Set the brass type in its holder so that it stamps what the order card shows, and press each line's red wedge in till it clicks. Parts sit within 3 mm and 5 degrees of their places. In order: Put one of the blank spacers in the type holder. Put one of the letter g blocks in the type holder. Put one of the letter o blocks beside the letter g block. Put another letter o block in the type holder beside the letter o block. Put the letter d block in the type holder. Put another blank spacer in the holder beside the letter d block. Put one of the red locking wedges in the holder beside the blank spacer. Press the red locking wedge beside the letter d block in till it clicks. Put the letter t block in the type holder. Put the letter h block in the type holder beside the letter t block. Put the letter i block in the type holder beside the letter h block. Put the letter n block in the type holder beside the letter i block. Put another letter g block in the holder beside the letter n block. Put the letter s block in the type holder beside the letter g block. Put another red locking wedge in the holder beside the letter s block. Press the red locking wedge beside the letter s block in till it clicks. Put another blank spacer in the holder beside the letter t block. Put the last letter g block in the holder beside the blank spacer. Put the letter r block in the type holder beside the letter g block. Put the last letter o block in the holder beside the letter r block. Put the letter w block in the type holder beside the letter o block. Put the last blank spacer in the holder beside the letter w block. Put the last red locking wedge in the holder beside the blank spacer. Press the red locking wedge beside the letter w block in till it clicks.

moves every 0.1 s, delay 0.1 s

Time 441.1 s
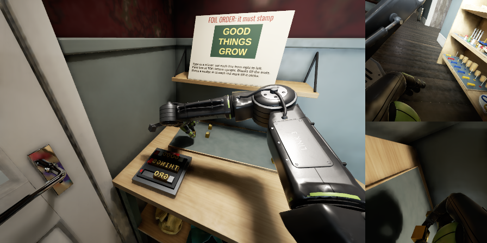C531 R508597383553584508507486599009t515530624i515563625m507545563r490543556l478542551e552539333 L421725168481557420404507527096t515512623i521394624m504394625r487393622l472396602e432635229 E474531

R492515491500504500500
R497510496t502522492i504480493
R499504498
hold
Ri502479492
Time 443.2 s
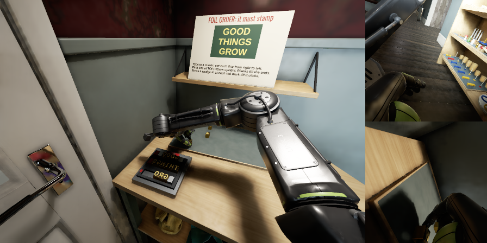C531 R505605381554584506511487599009t514531624i515564625m507545563r490543556l478542551e548542334 L421725168481556420404507527096t515512623i521394624m504394625r487393622l472396602e432635229 E474531

R500498499t500499500i500499500
R500497499t500498500i500502500
R500495499t500496500i500504500
R501488499t500493500i500507500m500500502r500499502l500499501
R501480499500500502500t500493500i500507500m500499507r501497503l500500503
R502473499499501509500i500503500m500499508r500498506l500499504
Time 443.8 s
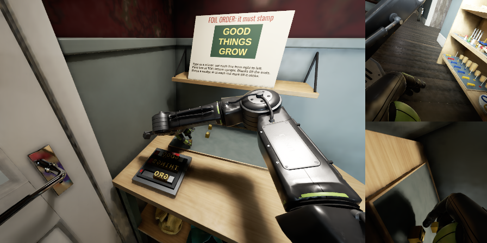C531 R505601381553585506511487599020t514523624i515571625m507544565r490541558l478541552e549540334 L421725168481556420404507527096t515512623i521394624m504394625r487393622l472396602e432635229 E474531

R505471500499503518500t501498500m499499507r500499504
R507480501498504524500m499500505r500500503l501498505
R507492501498503526500r500500502l501498503e539503493
R505502500498502524500m500500502r500500502l501499503
R504506500498501520500r500500502
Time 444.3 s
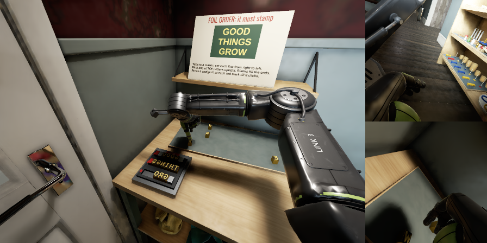C531 R506594381515599501519496598021t515521624i515572625m506544573r490540563l479539558e567540330 L420725168481556420404506527096t515512623i521394624m504394625r487393622l472396602e431635229 E474531

R503509500499501514500m500500501r500500502
R502509499499501508500r500500502l500500501
R500505499500500504500
Rr500500501
hold
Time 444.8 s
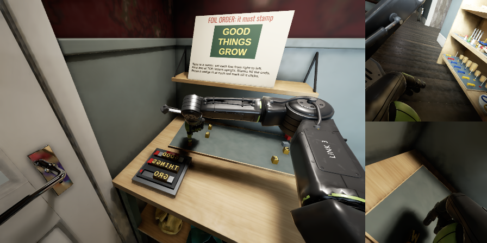C531 R506597381500600500520500598021t515521624i515572625m506543574r490540566l478539560e574544329 L420725168481556420404506527096t515512623i521394624m504394625r487393622l472396602e431635229 E474531

hold
R499508499500498500500
R499516499500497500500
R500516499
R500511499500499500500
hold
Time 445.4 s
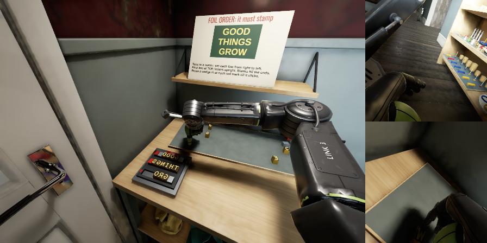C531 R506603381500600500517500598021t515521624i515572625m506543574r490540566l478539560e574546329 L420725168481556420404506527096t515512623i521394624m504394625r487393622l472396602e431635229 E474531

R500501499
hold
hold
Rt500510500i500490500
Rt501508499i501492499m500500499l500500499
Rt500502500i500497500m500500501l501500500
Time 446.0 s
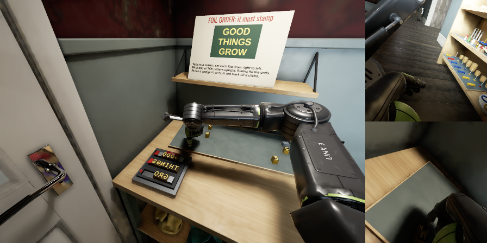C531 R506604381500600500517500599012t515528624i515566625m506543574r490540566l478539559e574547329 L421725168481557420404506527096t515512623i521394624m504394625r487393622l472396602e431635229 E474531

Rt500502500i500501500
Rt500510498i501488497m500500499r500500499l500500499
Rt502525492i504474491m500500497r500500497l500500497
Rt504533485i506465483
Rt504533485i506468484m500500497r500500497l501501497
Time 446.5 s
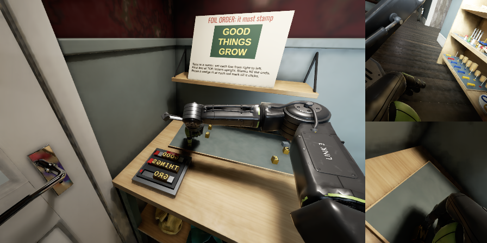C531 R506604381500600500517500599008t515530624i517563625m506543572r490540563l479539557e574547329 L421725168481556420404506527096t515512623i521394624m504394625r487393622l472396602e431635229 E474531

Rt504534485i505467484m500500497r500500497
Rm500500497l501501498
Rt504531486i506469485m500500497r500500497l500500498
Rt503528488i505472487m500500497l500500498
Rt503525490i505475489m500500497r500501497l500500498
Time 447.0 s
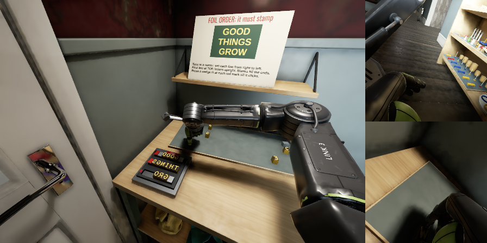C531 R506604381500600500517500599008t515531623i516563625m506543567r490540559l479540554e574547329 L420725168481556420404506527096t515512623i521394624m504394625r487393622l472396602e431635229 E474531

R499493499t502522492i503477491m500500497l500501498
R499484500t502521493i504478492m500500497
R495477494t502520493i504479492m500501498r500501499l500501499e496488499
R487474484500502500500l500501499e491484500
R479475473500504499500i503480493m500501499r499501499
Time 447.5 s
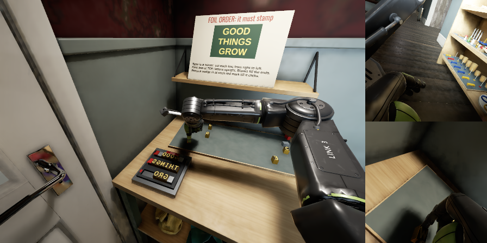C531 R504596378500600500518500598009t515530624i516563625m506544563r490541557l478542552e573542329 L420725168481557420404506527096t515512623i521394624m504394625r487393622l472396602e431635229 E474531

R473480466500505500500t502522492i503478491r499501499
R469488461500505500500t502523492i503476491
R467493459500505500500t503523492r500501499e468488505
R466497459500505499500e463488505
R466499459499505499500i504477491e460491504
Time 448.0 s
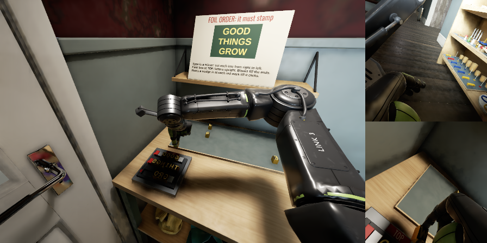C531 R488590358501600500527499596009t515530624i515563625m506545563r490542556l478542551e558536332 L421725168481557420404506527096t515512623i521394624m504394625r487393622l472396602e431635229 E474531

R468501460499505500500t502521493i504478492e459492502
R472503462500505500500e461486497
R476504467500505500500t502520493i504480492e464481493
R479505473499504500500t502519494e468482491
R484505479499503500500i503481493e475490494
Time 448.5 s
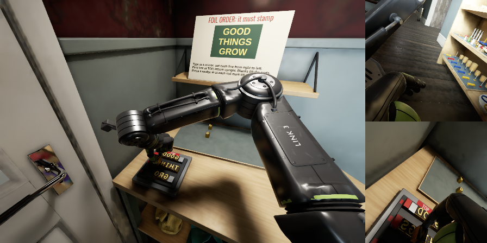C531 R473592340501600500536500593009t515530624i517563625m506545563r490543556l478542551e538528330 L421725168481557420404507527096t515512623i521394624m504394625r487393622l472396602e432635229 E474531

R489506486t502521493i502480492e483498497
R494506492t502523492i502479492
hold
hold
R501499499500500501500
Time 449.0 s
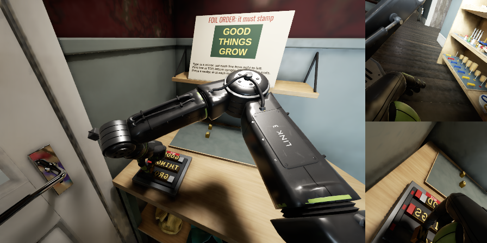C531 R470595336501600499537500593009t515530624i515563625m506545563r490543556l478542551e532528329 L421725168481557420404507527096t515512623i521394624m504394625r487393622l472396602e432635229 E474531

hold
Rt503521492i504480492
R501502500
R501508500
R501512500
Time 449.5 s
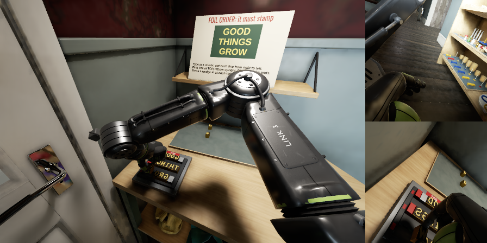C531 R470597336500600499537501593009t516530623i517563625m506545563r490543556l478542551e532529330 L421725168481557420404507527096t515512623i521394624m504394625r487393622l472396602e432635229 E474531

R501510499t502523492i502477491
R501508499t503524491i503476490
R501507499t503525491
R502506499t503524491
R503504498t506528489i494471486
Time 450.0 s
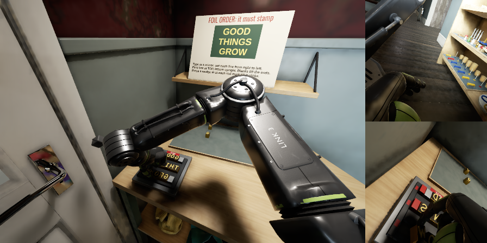C531 R470601336500600500537500593004t512533622i530561625m506545563r490543556l478542551e532532330 L421725168481557420404507527096t515512623i521394624m504394625r487393622l472396602e432635229 E474531

Rt510529487i492468482
R503502498t512529487i495465481
Ri502466482
Rt510527488i503470486r500501500
Rt505524491i504476490
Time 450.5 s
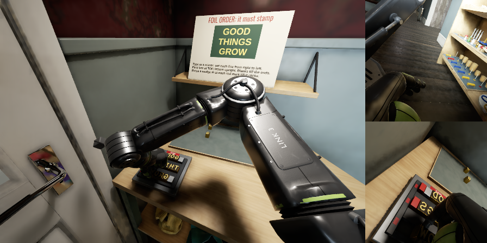C531 R471602335500600499537500593008t517531624i515563625m506545563r490543556l478542551e532532331 L421725168481557420404507527096t515512623i521394624m504394625r487393622l472396602e432635229 E474531

Rt505520493i504480493
Rt504518494i502482493
Rt502509497i501490497
Rt499500500i499500500
R501498499t500498500i501502500
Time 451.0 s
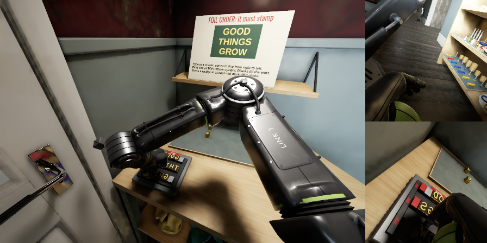C531 R471602335500600499537500593010t517529624i515564625m506545563r490543556l478542551e532532330 L421725168481557420404507527096t515512623i521394624m504394625r487393622l472396602e432635229 E474531

R501497499t500496500i500504500
R501491500t500492500i500507500m500500502r500499502l500499501
R502483501t499493500i500507500m500499506r500498506l501498505
R512480504500496499500t498496500i499504500m500500507r500499504l500499503
R527482508499491497500m500500506r500497504l501499505
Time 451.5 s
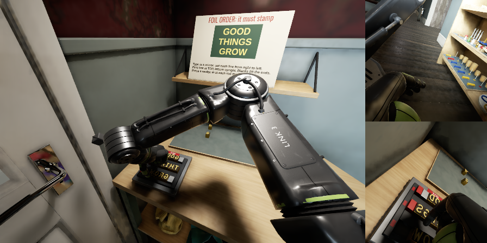C531 R473596336501600499535500594022t517522624i515573625m506544568r490542560l478540555e536529330 L421725168481557420404507527096t515512623i521394624m504394625r487393622l472396602e432635229 E474531

R542487513499486496500i500499500m500500506r500498504l500499504e552492499
R553491516499482495500i500499500m500500502e566497496
R560494518499479493500m500500502l500499502e574505491
R561496518499478493500m500500502r500500502e577513484
R561498518500479493500m500500502l501500501e577519477
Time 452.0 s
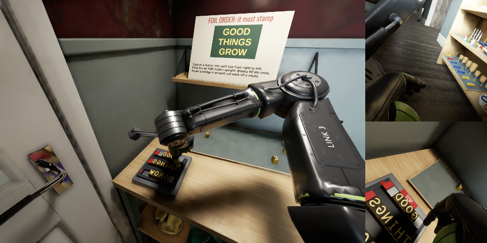C531 R500592344511599499502500600021t515521624i515572625m506544573r490539565l478539559e570530326 L420725168481556420404507527096t515512623i521394624m504394625r487393622l472396602e431635229 E474531

R561500519501479493500r500501501e575526470
R561500518501479493500e571533463
R561500516502478493500e565539456
R560500514502478493500
R559500514503479493500
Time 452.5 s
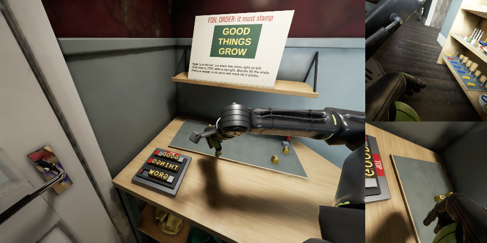C531 R533592354522597508463500593021t515521624i515572625m507544574r490540566l479539559e606549305 L420725168481556420404506527096t515512623i521394624m504394625r487393622l472396602e431635229 E474531

R559500516503479494500
R560500517503478494500
R561499518504478494500
R562499517505478494500e509534466
R562499516505478494500
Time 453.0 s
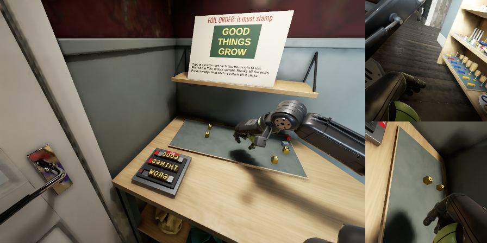C530 R566592363525594524430500571021t515521624i515572625m507544574r490540566l479539559e618571282 L420725168481557420404506527096t515512623i521394624m504394625r487393622l472396602e431635229 E474531

R561499516506478495500
R560500516506479495500e501511488
R558501517506479496500e499507498
R554502517506480496500e498500507
R549504516505482497500e498494511
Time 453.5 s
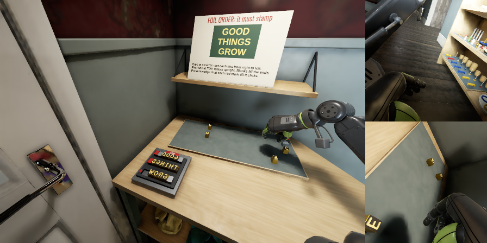C530 R598593372517589542408499539021t515521624i515572625m507544574r490540566l479539559e618577277 L420725169481557420404506527096t515512623i521394624m504394625r487393622l472396602e431635229 E474531

R542506514505484497500e498491513
R535509510504487498500e498492513
R526509507503491498500
R517510505502494498500
R508507504
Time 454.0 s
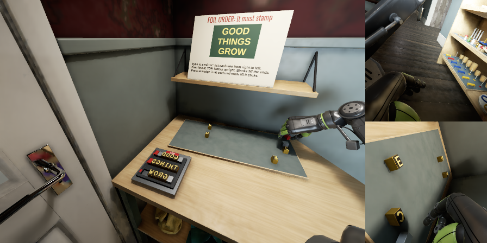C531 R616598377509585551402500519021t515521624i515572625m507544574r490540566l479539559e617572283 L420725168481557420404506527096t515512623i521394624m504394625r487393622l472396602e431635229 E474531

R502503502
hold
hold
R499499500500500500500
hold
hold
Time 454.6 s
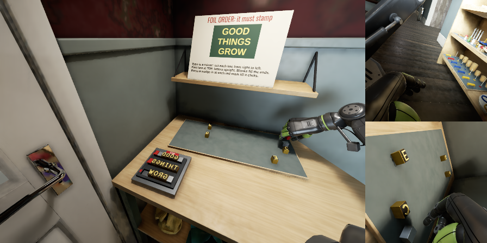C530 R617599378510585551402500518021t515521624i515572625m507544574r490540566l479539559e617572284 L420725168481557420404506527096t515512623i521394624m504394625r487393622l472396602e431635229 E474531

hold
hold
R497499501
hold
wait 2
R499507501
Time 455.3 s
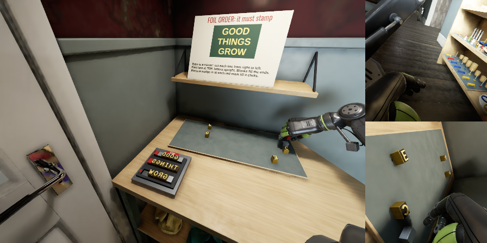C531 R616599378510585551402500518021t515521624i515572625m507544574r490540566l479539559e617572284 L420725168481557420404506527096t515512623i521394624m504394625r487393622l472396602e431635229 E474531

R500514501
R501515501
R500510500
R499505500
hold
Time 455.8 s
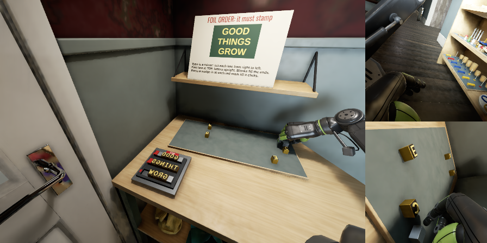C531 R617605378510585551402500518021t515521624i515572625m507544574r490540566l479539559e617573283 L420725168481557420404506527096t515512623i521394624m504394625r487393622l472396602e431635229 E474531

hold
hold
Rt499510500i500490500
Rt500507499i501492498m500500499
Rt500502501i500496500m499500500
Rt500499500i500499500
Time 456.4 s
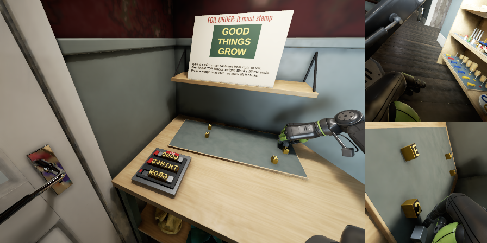C530 R617605378510585551402500518012t515528624i515565625m507544574r490540566l479539559e617573283 L420725168481557420404506527096t515512623i521394624m504394625r487393622l472396602e431635229 E474531

Rt501512497i501488497m500500499r500500499l500500499
Rt503527491i504474490m500500497r500500497l500500497
Rt504535485i506466483
Rm500500497r500500497
Rt504534485m500500497r500500497l501501498
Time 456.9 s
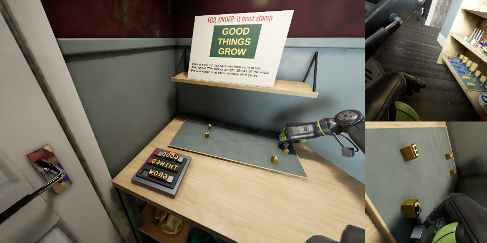C531 R617605378509585551402500518008t515530623i516562624m506544571r490540563l479539557e617573283 L420725168481557420404506527096t515512623i521394624m504394625r487393622l472396602e431635229 E474531

Rm500500497l501501498
Rt504532486i505468484m500500497r500500497l501501498
Rt504531487i505469485m500500497r500500497l500500498
Rt504529488i505471487m500500497l500500498
R499493500t503527489i504472488m500500497r500501498l500500498
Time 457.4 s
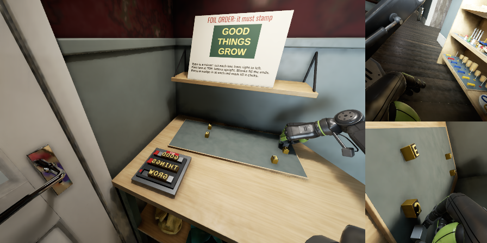C530 R617605378509585551402500518008t515530624i516562624m506544566r490540559l479540554e617573283 L420725168481557420404506527096t515512623i521394624m504394625r487393622l472396602e431635229 E474531

R499484499t503526490i505474489m500500497l500501498
R492476497500497500500t503525491i505475490m500501498r499501499
R479474494500494500500t503523491i503476490r499501499
R465476491500491500500t502522492i504477491l500501499
R456481489500489500500t502521493i504478492r500501499e500503498
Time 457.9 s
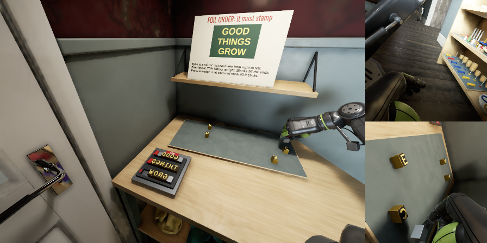C531 R611595376506585552401500512009t515530624i516563625m506545563r490541557l479541552e618572283 L420725168481557420404506527096t515512623i521394624m504394625r487393622l472396602e431635229 E474531

R450487487500487500500t503522493i503477491r500501499e499505501
R447492486499486500500
R446496486499486500500
R447499486500486500500
R447499486500486501500
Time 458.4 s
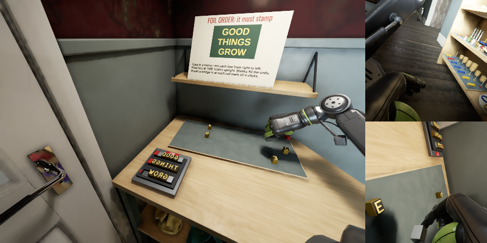C530 R584591369494585552401501488009t515529624i518562625m506545563r490542556l478542551e618573283 L420725168481557420404506527096t515512623i521394624m504394625r487393622l472396602e431635229 E474531

R446499487500486501500
R446499488500486500500e497493511
R447499486500486500500
R448498485500486501500
R448499483499486501500
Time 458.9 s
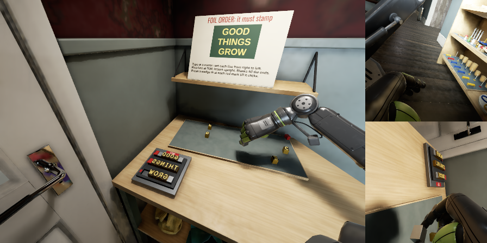C531 R555590362482585549407501463009t515529624i518562625m506545563r490542556l478542551e616567288 L420725168481557420404506527096t515512623i521394624m504394625r487393622l472396602e431635229 E474531

R447500484499486501500
R446500486500486500500
R446499487500486500500
R446499486500486501500
R446499486500486501500
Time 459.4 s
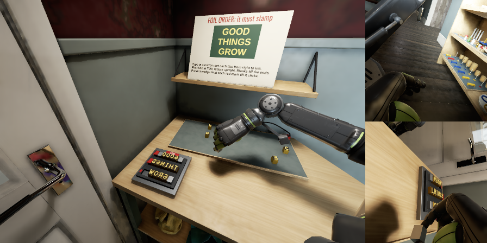C531 R527590353470586542420501441009t515529624i518562625m506545563r490542556l478542551e610553301 L420725168481557420404506527096t515512623i521394624m504394625r487393622l472396602e431635229 E474531

R446498487500486501500
R446498487500486501500t504522492i501478491r500501500
R447499486501486501500
R448500486501486501500
R448499486500486500500i504479492
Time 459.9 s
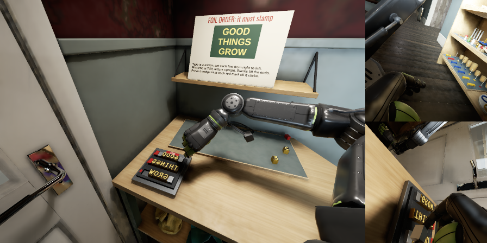C531 R498590345460585533438500422009t517529624i515562625m506545563r490543556l478542551e592542317 L420725168481557420404506527096t515512623i521394624m504394625r487393622l472396602e431635229 E474531

R448500487500487500500
R450503488500488501500
R456506489500489501500
R463506490500490501500
R473507492500493501500
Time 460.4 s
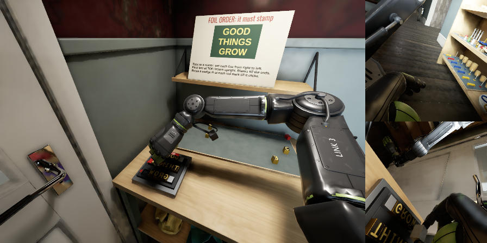C531 R472593339453586522457500410009t517530624i516562625m506545563r490543556l478542551e570541330 L421725168481557420404507527096t515512623i521394624m504394625r487393622l472396602e432635229 E474531

R482508495500496500500
R491507497501498500500t500522493
hold
R500500499500499501500
hold
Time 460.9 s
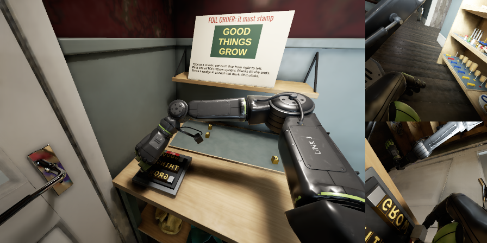C531 R466596337452585520463500407009t516529624i516562625m506545563r490543556l478542551e565542332 L421725168481557420404507527096t515512623i521394624m504394625r487393622l472396602e432635229 E474531

R500499500500500500500t502521493
R500502500t502520493i503480493
R501509500500499500500
R501512499
R501510500
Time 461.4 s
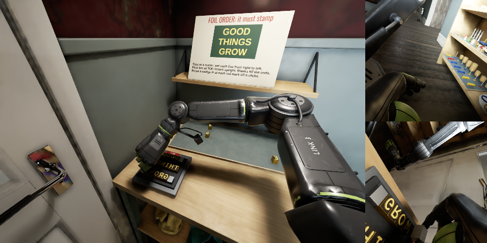C531 R466599337451585519464500407009t516530624i516563625m506545563r490543556l478542551e565544332 L421725168481557420404507527096t515512623i521394624m504394625r487393622l472396602e431635229 E474531

R501507500
R502505499t501518494i503481493
R502504498
R502502498
R502501499
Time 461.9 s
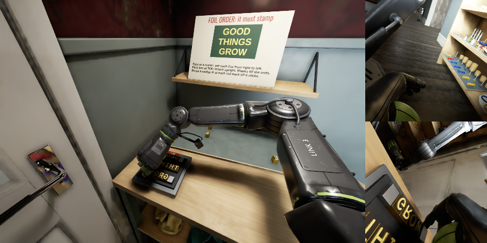C531 R466602337451585519464500407009t516530624i516563625m506545563r490543556l478542551e565546332 L421725168481557420404507527096t515512623i521394624m504394625r487393622l472396602e431635229 E474531

R502500499
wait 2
R501498499t501514496i502485495
Rt500505499i500495499
R501497499t500499500i500501500
R501496499t500497500i500503500
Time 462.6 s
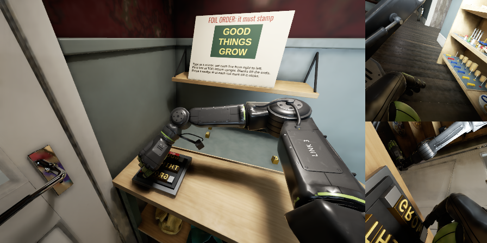C531 R467602336451585519464500407011t515529624i516564626m506545563r490543556l478542551e566546332 L421725168481557420404507527096t515512623i521394624m504394625r487393622l472396602e432635229 E474531

R501491499t500495500i500505500
R501485499t500493500i500508500m500498503r500498503l500498504e501491498
R500480500t500495500i499506500m500500506r500497504l500499503e499489498
R499479499m500500506r500498506l501498506e500491498
R500482499m500500506l500499503e500492498
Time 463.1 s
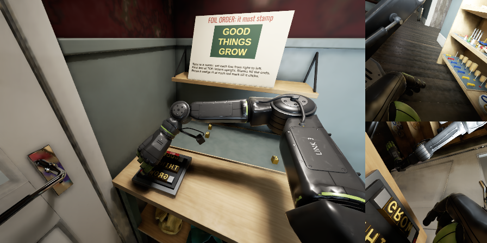C531 R467594336451585519464500407022t515522624i515572626m506544568r490540560l478540554e566542331 L421725168481557420404507527096t515512623i521394624m504394625r487393622l472396602e431635229 E474531

R501486499m500499505l500500503
Rm500499504r500500502l500500502
R500497500i500499500m500500502r500500502
Rm500500502r500500502
Rr500500502l501500501
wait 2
